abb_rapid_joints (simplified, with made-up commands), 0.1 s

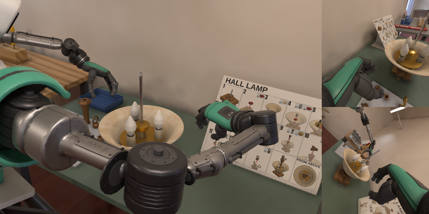R joints 83 83 -82 86 160 -69 -108, 490 -340 992, 34 47 -81, 0 87 50, 28, tips 15 25 124, 24 68 125, 6 69 125, -10 40 66, -21 39 60. L joints 99 63 -107 93 133 -41 -13, 524 178 909, -28 -49 -83, -87 50 0, 57, tips 15 -10 124, 21 -83 125, 4 -83 126, -12 -84 122, -28 -85 109. Torso joints 237. Base. Camera -200 -813 1504, 64 61 -47, 69 -72 1
T_ROB_R: MoveAbsJ [83.2,83.3,-82.4,85.6,159.7,-69.5,-108.4], v10, fine, tool0;
T_ROB_R: g_MoveTo 28.1;
T_ROB_R: Set_thumb [15.0,25.1,124.1];
T_ROB_R: Set_index [23.9,67.7,125.1];
T_ROB_R: Set_middle [6.2,68.5,125.3];
T_ROB_R: Set_ring [-9.7,39.9,65.9];
T_ROB_R: Set_little [-21.1,38.7,59.9];
T_ROB_L: MoveAbsJ [99.2,62.9,-106.9,93.0,133.4,-40.9,-13.3], v10, fine, tool0;
T_ROB_L: g_MoveTo 57.4;
T_ROB_L: Set_thumb [14.9,-10.5,124.4];
T_ROB_L: Set_index [21.5,-82.7,124.9];
T_ROB_L: Set_middle [3.8,-82.9,125.6];
T_ROB_L: Set_ring [-12.2,-83.6,121.8];
T_ROB_L: Set_little [-28.1,-85.2,109.4];
Set_torso [236.6];
Set_base [0.0,0.0,0.0];

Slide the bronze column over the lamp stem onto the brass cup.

T_ROB_R: g_MoveTo 28.5;
T_ROB_R: Set_thumb [15.1,24.9,124.1];
T_ROB_R: Set_index [23.9,67.3,125.0];
T_ROB_R: Set_middle [6.2,68.6,125.3];
T_ROB_R: Set_ring [-9.7,39.9,65.8];
T_ROB_R: Set_little [-20.8,38.6,60.0];
T_ROB_L: MoveAbsJ [92.4,63.3,-101.9,82.1,140.4,-49.7,-26.4], v500, fine, tool0;
T_ROB_L: g_MoveTo 57.2;
T_ROB_L: Set_thumb [14.7,-10.5,124.4];
T_ROB_L: Set_middle [3.9,-83.4,125.7];
T_ROB_L: Set_ring [-12.2,-83.8,121.8];
T_ROB_L: Set_little [-28.0,-85.2,109.4];
Set_base [0.1,-0.1,0.0];
